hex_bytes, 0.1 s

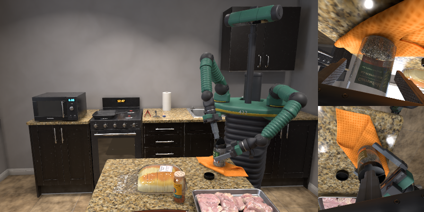R 352 459 1331, 18 91 -38, 91 -1 42, 0. L 355 564 1297, -83 47 30, -34 0 -94, 110. Base. Camera 1544, 0 20 98, 100 1 0

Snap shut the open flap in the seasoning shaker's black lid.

800800800800800800FFF80A7FE805800800800000800800800
